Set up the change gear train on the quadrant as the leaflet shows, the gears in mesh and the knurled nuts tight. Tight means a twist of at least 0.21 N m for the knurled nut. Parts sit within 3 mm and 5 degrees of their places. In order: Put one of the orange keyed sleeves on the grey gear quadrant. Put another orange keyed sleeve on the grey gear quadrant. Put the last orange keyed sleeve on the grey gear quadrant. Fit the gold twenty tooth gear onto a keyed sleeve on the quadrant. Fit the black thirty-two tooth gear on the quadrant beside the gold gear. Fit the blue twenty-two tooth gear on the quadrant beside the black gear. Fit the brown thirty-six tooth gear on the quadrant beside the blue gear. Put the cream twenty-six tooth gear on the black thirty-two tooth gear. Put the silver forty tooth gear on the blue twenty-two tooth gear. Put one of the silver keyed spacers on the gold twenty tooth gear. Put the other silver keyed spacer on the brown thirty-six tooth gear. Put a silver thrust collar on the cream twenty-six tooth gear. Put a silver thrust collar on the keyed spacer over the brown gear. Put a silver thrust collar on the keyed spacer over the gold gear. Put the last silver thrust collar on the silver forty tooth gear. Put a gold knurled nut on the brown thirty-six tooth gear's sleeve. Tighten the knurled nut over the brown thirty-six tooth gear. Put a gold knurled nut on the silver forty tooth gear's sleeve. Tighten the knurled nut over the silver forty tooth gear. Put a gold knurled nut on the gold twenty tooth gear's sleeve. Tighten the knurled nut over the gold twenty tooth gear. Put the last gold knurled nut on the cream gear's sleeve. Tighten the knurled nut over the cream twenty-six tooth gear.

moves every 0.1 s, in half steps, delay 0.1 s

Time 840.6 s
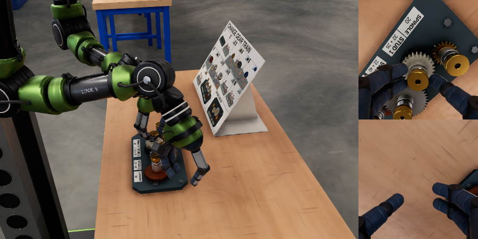C532 R501630408500600500421500561038t500472645i512527646m488527646e403586432 L479650480500600500574500568026t500522645i512478646m488479647e412588535

L498498501t500501500i500504500m500505500
Li500504500m500506500
L498498501500502500500i500504500m500500499
L498500501500514500500i500504500m500500499
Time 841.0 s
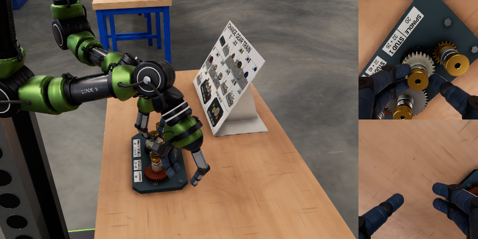C532 R501630408500600500421500561038t500472645i512527646m488527646e403586432 L479650480500600500574500568023t500523645i512483646m488482648e412588535

L498500501500530500500i500505500
L498500501500540500500t500494498i500504498m500507498
L498498501499546498500t500485495i500511496m500514496
L498498501499548498500t500477490i500517492m500520492
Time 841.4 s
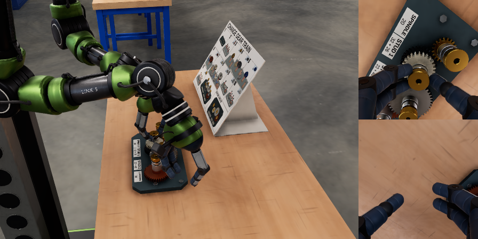C532 R501630408500600500421500561038t500472645i512527646m488527646e403586432 L479650480499600501583500556021t500522645i512484647m488483646e411588537

L498498501499550498500t500480491i500516493m500517493
L498498501500550500500t500480492m500518493
L499498498500550500500
L499496498499550498500
